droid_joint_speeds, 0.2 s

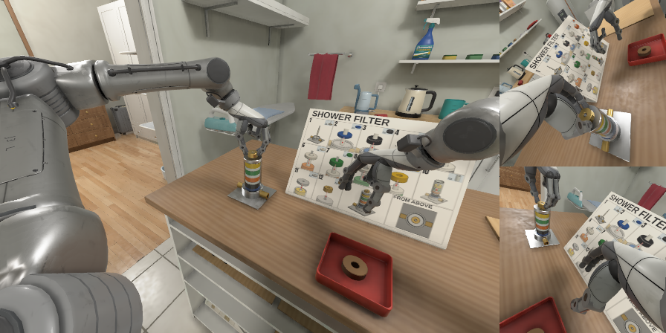R joints 84 40 -50 91 -95 72 -147, 581 67 1004, -16 20 -97, 76 64 1, 68, tips 12 9 134, 26 92 136, 7 93 136, -11 43 71. L joints 120 94 -104 110 125 -57 -17, 579 364 1044, 1 1 -100, -66 76 0, 23, tips 15 -30 134, 25 -70 135, 6 -69 135, -11 -46 60. Torso joints 555. Head 35 28. Camera 129 54 1281, 72 51 -47, 58 -81 0

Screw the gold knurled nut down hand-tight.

[0.00, 0.00, 0.00, 0.00, 0.00, 0.00, 0.00, 0.35, 0.000, 0.000, 0.000, 0.000, 0.000, 0.000, 0.000, 0.000, 0.000, 0.000, 0.000, 0.000, -0.54, -0.47, 0.55, -1.00, 1.10, -1.17, -2.42, 0.92, 0.000, 0.000, 0.000, 0.000, 0.000, 0.000, 0.000, 0.000, 0.000, 0.000, 0.000, 0.000, 0.000, 0.00, 0.00]
